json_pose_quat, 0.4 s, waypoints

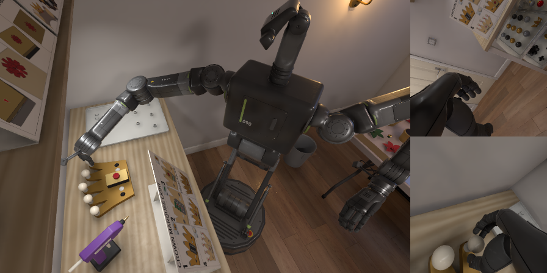R 431 -633 61, 0 0 -100, -11 -99 0, 37, tips 15 20 124, 25 72 125, 6 72 126, -10 42 56, -22 42 51. L 113 434 162, 36 27 -89, -77 63 -11, 60, tips 15 -9 124, 21 -84 125, 4 -84 125, -12 -85 122, -27 -84 111. Base. Camera 632 90 896, -58 -31 -75, -53 85 5
{"right": {"position": [0.431, -0.633, 0.061], "rotation": [0.001, 0.998, -0.055, -0.001], "gripper": 0.037, "thumb": [0.015, 0.020, 0.124], "index": [0.025, 0.072, 0.125], "middle": [0.006, 0.072, 0.126], "ring": [-0.010, 0.042, 0.056], "little": [-0.022, 0.042, 0.051]}, "left": {"position": [0.113, 0.434, 0.162], "rotation": [0.225, -0.428, 0.874, 0.045], "gripper": 0.060, "thumb": [0.015, -0.009, 0.124], "index": [0.021, -0.084, 0.125], "middle": [0.004, -0.084, 0.125], "ring": [-0.012, -0.085, 0.122], "little": [-0.027, -0.084, 0.111]}, "base": [0.000, 0.000, 0.000]}

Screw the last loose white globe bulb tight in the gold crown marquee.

{"right": {"position": [0.432, -0.633, 0.061], "rotation": [-0.002, 0.941, 0.338, -0.002], "gripper": 0.038, "thumb": [0.015, 0.021, 0.124], "middle": [0.006, 0.074, 0.126], "ring": [-0.010, 0.041, 0.062], "little": [-0.021, 0.040, 0.056]}, "left": {"position": [0.114, 0.434, 0.162], "gripper": 0.059, "index": [0.021, -0.084, 0.126], "ring": [-0.012, -0.086, 0.122], "little": [-0.028, -0.087, 0.109]}, "base": [0.000, -0.001, 0.000]}
